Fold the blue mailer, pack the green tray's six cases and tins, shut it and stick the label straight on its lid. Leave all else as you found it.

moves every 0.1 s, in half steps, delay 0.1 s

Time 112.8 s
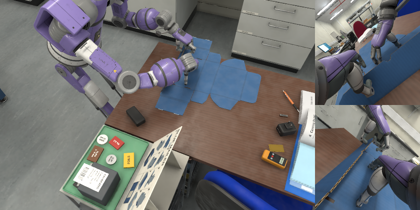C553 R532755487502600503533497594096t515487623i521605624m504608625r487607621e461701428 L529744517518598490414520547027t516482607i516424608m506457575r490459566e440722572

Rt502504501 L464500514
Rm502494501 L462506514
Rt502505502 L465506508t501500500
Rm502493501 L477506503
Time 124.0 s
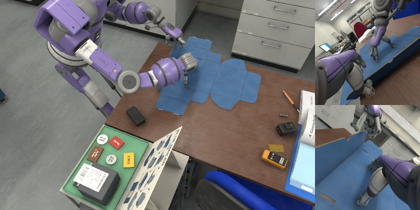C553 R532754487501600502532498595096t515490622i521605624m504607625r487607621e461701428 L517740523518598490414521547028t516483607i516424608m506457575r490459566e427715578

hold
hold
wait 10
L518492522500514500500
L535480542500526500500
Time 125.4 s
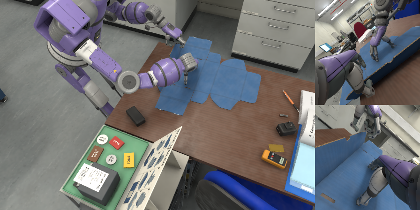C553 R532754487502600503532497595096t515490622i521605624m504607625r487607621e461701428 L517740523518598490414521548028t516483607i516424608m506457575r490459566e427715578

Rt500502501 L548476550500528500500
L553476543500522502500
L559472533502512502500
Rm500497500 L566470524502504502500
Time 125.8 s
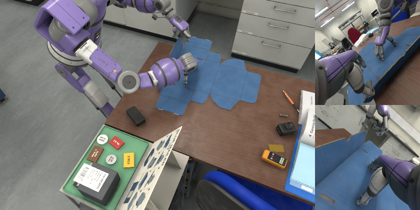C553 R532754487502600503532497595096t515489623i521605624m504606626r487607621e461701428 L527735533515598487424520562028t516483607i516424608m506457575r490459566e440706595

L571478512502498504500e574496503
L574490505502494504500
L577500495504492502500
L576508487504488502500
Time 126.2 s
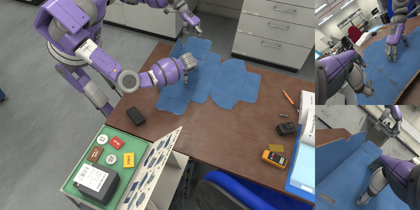C553 R532754487502600502532497595096t515490623i521605624m504606625r487607621e461701429 L543731535513599489422517561028t516483607i516424608m506457575r490459566e460704596

L575512483502488500500
Rm500497501 L571516480500488500500
L571518476500488500500
L572518474502488502500
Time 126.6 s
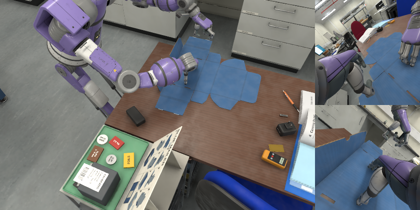C553 R532754487502600502532497595096t515490623i521605624m504606625r487607621e461701429 L557733531512599491418515555028t516483607i516424608m506457575r490459566e470706591

L569516476502490502500
L569514478502490500500
Rm500497502 L569514478500490500500
L573514476500490500500
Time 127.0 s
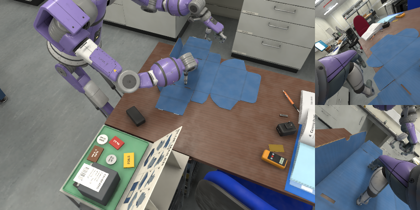C553 R532754487502600502532497595096t515490623i521605624m504606625r487607621e461701429 L573737526511599493413513548028t516483607i516424608m506457575r490459566e485708580

L575516475502490500500
L573516474502490500500
Rm500497501 L570516472500492500500
Rt500502500 L566518470500492500500
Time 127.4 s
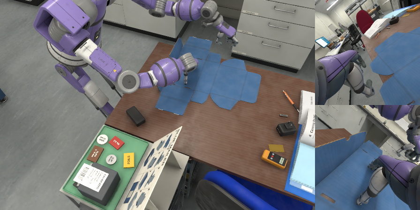C553 R532754487502600503532497595096t515490623i521605624m504606626r487607621e461701428 L586739522510599495410512542028t516483607i516424608m506457575r490459566e494707570

L568520468502490502500
L568520472502490500500
L546514483
Rt501503501
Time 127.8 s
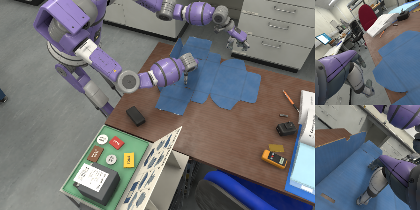C553 R532754487502600503532497595096t515490623i521605624m504606626r487607621e461701428 L600743516509599496408510537028t516483607i516424608m506457575r490459566e504703557

Rm500497500 L502502498
L500502498500500500500
hold
hold
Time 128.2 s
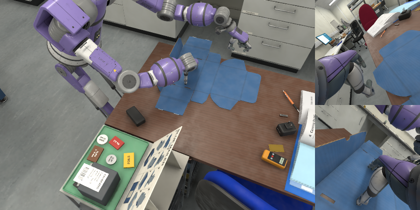C553 R532754487502600502532497595096t515490623i521605624m504606625r487607621e461701429 L601743516510599496408510537028t516483607i516424608m506457575r490459566e505703555

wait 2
Rt500502500 Lt516495503i499491504m500500507r500501502
Lt539473500i501466506m498486534r500502518
Lt550453489i504449500m497441550r497473549
Lt538437474i507449489m498398524r493421546
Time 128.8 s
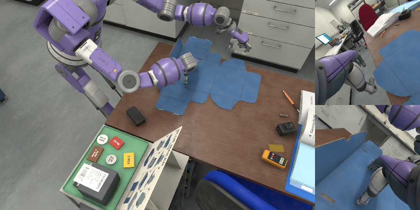C553 R532754487502600502532498595096t515490623i521605624m504606625r487607621e461701429 L601743516510599496408510537028t533477610i515412613m506457586r490461570e505703555

Lt507438467i509469487m500408497r493401516
Rm500497502 Lt489455473i507486490r495421485
Lt487478486r499470485
Lt493493496i501508505m500502501r500490492
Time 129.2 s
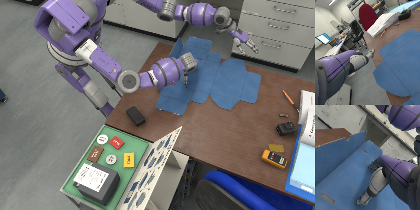C553 R532754487502600502532498595096t515490623i521605624m504607625r487607621e461701429 L601743516510599496408510537033t566405579i525361602m504355610r483368609e505703555

Rm499497501 Lt499501502i499531512m500522511r501509505
Lt504504503i497549508m501546511r503532511
Lt504505505i498546497m501551503r504552507
Lt504505503i499529493m500539495r503545499
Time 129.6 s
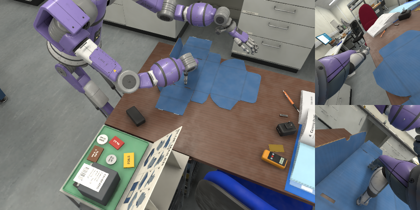C553 R532754487502600503532497595096t515490623i521605624m504606626r487607621e461701428 L601743516510599496408510537002t560400576i524390613m504375618r484372609e505703555

Lt502502501m500519494r501530492
Lt501501501i500504498m500508496
Lm500503497
Lm500502498
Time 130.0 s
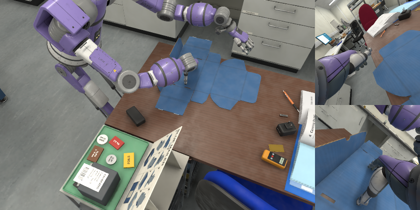C553 R532754487502600503532497595096t515490622i521605624m504606626r487607621e461701428 L601743516510599496408510537000t564404579i523419606m505414613r486420607e505703555

hold
hold
hold
Rt501502501m500498500
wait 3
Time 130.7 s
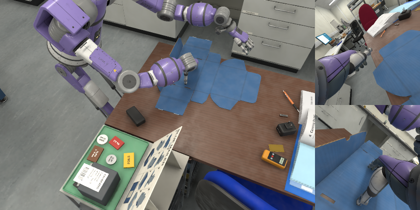C553 R532754487502600502532498595096t515490623i521605624m504606625r487607621e461701429 L601743516510599496408510537000t564404580i523420605m505416611r486422606e505703555

Rt501502500
hold
Rm500498501
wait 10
Rm500497502
hold
hold
hold
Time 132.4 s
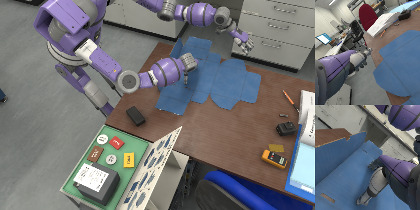C553 R532754487502600503532497595096t516490622i521605624m504606626r487607621e461701428 L601743516510599496408510537000t564404580i523420605m505416611r486422606e505703555

hold
hold
hold
Rm500498500
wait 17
Rt500502500
hold
hold
hold
hold
Rm499497501 L502504500
L513518495496500500500
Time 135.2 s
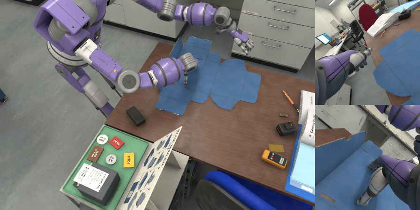C553 R532754487502600502532497595096t515490622i521605624m504607625r487607621e461701429 L601743516510599496408510537000t564404580i523420605m505416611r486422606e505703555

L523532491492500499500
L527544489492500499500
L525550491492500499500
L517550496492500499500
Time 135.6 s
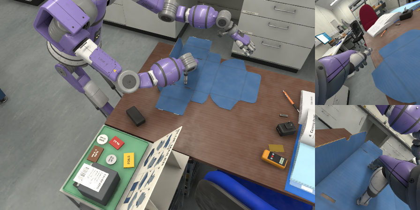C553 R532754487502600502532497595096t515490622i521605624m504607625r487607621e461701428 L605750514510599492408512536000t564404580i523420605m505416611r486422606e508701550

L510552497
L506554499
L504552498
Rm500496502 L502532500
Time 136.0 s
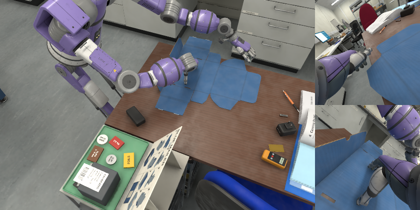C553 R532754487502600502532497595096t515490622i521605624m504607625r487607621e461701428 L607761513510599489408514536000t564404580i523420605m505416611r486422606e511698544

L502512500
hold
Rm500496501
hold
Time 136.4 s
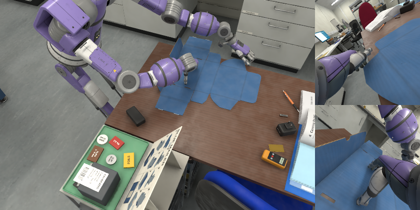C553 R532754487502600503532497595096t515490622i521605624m504606626r487607621e461701428 L607764513510599489408514536000t564404580i523420605m505416611r486422606e511698543

hold
hold
hold
hold
hold
hold
Rm500496500
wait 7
Rm500496502
hold
hold
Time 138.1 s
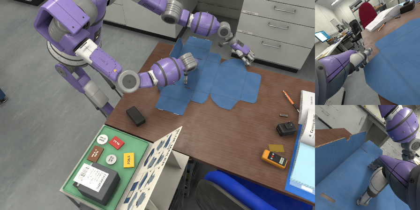C553 R532754487502600502532498595096t515490622i521605624m504607625r487607621e461701429 L607764513510599489408514536000t564404580i523420605m505416611r486422606e511698543

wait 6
Rt501502501
hold
hold
hold
hold
Rm500497500
hold
hold
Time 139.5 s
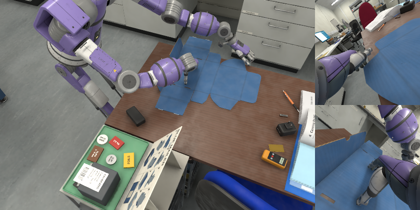C553 R532754487502600503532497595096t515490623i521605624m504606625r487607621e461701429 L607764513510599489408514536000t564404580i523420605m505416611r486422606e511698543

hold
L498510500
L494516501
L488514503
Rm500497501 L485506506
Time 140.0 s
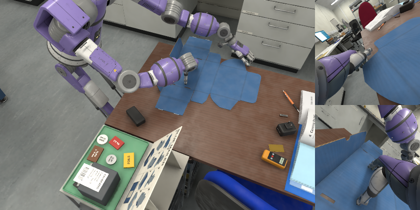C553 R532754487502600502532498595096t515490623i521605624m504606625r487607621e461701429 L606765513510599489408514536000t564404580i523420605m505416611r486422606e511698543

L481504508
Rm500497502 L481504506
L481502508
Rt500502500 L483500508
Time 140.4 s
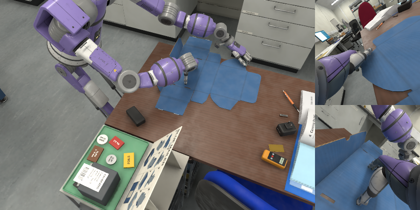C553 R532754487502600502532497595096t516490623i521605624m504606625r487607621e461701429 L602766515511599489408514536000t564404580i523420605m505416611r486422606e506704548

hold
L496502502
hold
Li500503500
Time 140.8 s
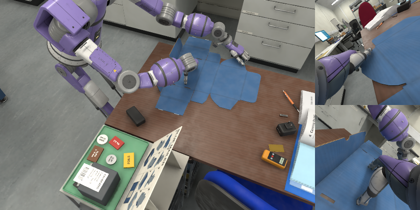C553 R532754487502600503532497595096t516490622i521605624m504606626r487607621e461701428 L601766516510599489408514536000t564404580i523417605m505416611r486422606e504705550

hold
Rm500497500 L498500498i500504500
L496492498498500496500
Rm499497500 L496482496499500494500i500504500
L496478496499500492500
L496476496499502492500
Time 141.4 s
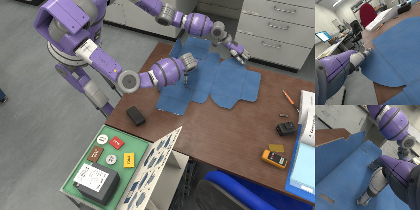C553 R532754487501600502532497595096t516490622i521605624m505606625r487607621e461701429 L600764516512599488408516535000t564404580i523419605m505416611r486422606e503706551

Rm499498501 L498478496499502492500
L498478496499502490500
L497478492499500490500i501503499
L495478491499500490500
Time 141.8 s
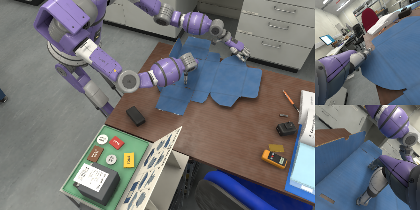C553 R532754487501600502532497595096t516490622i521605624m504606625r487607621e461701429 L601758515519597487409522535000t564404580i522420605m505416611r486422606e500709554

Rt499502500 L495488491
hold
Rm498498502 L498502496500502498500
Li501501499
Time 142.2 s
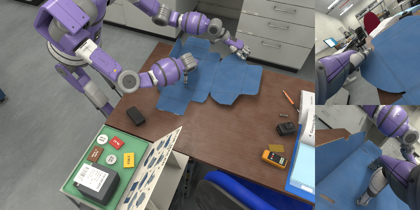C553 R532754487501600502532497595096t516490622i521605624m504606625r487607621e461701429 L600756515522597487409525534000t564404580i523421605m505416611r486422606e498709555

hold
hold
Li501501500
hold
hold
Rm499498500
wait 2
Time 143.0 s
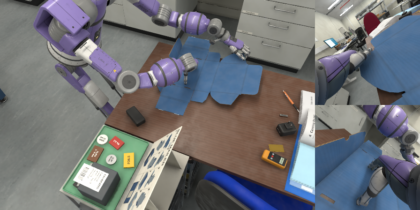C553 R531754487502600503532497595096t515490622i521605624m504606625r487607621e461701428 L600756515523597487410526534000t564404580i523420604m505416611r486422606e498710555

Li501501500
Rm499499501
hold
hold
Li501502500
hold
hold
Li500502500
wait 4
Rm498499500
hold
hold
Rt500502501
hold
hold
Rm499499501
Rt500502500
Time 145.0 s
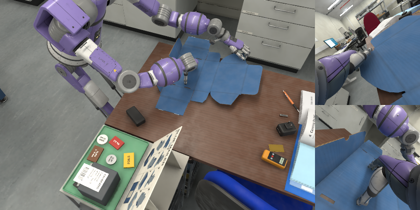C553 R531754487501600502532497595096t515490622i521605624m504606625r487607621e461701429 L600756515523597487410526534000t564404580i523420605m505416611r486422606e498710555

hold
hold
Rm499499501 Li500502500
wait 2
L497496492498502496500
L496492485497502494500
L494488481499500490500
L494482479501500488500
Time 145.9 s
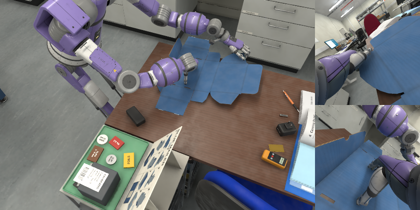C553 R532754487502600502532497595096t516490622i521605624m504606625r487607621e461701428 L600754513525596486410529534000t564404580i523419605m505416611r486422606e497711554

L490476481500502486500
L489474487500502486500
L487470490498502484500
L483466494494502481500i501502499
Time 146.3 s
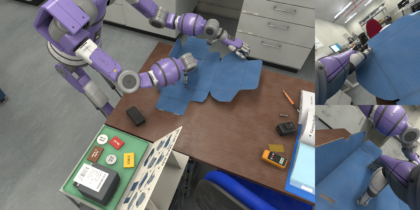C553 R532754487501600502532497595096t516490622i521605624m504606625r487607621e461701428 L599750511533593486413536534000t564404580i522419605m505416611r486422606e494713555

Rm498499501 L478462499492502479500
L473462505491500477500
L471460509491502475500i502503499
L471462509493502477500
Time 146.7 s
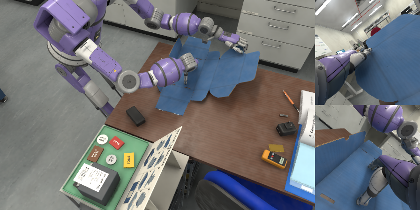C553 R532754487501600502532497595096t516490622i521605624m504606625r487607621e461701428 L596741511546587482419549531000t564404580i523418605m505416611r486422606e486717558

L471464509491502475500
L469468506491502475500
L479482504494502483500
Li500504500
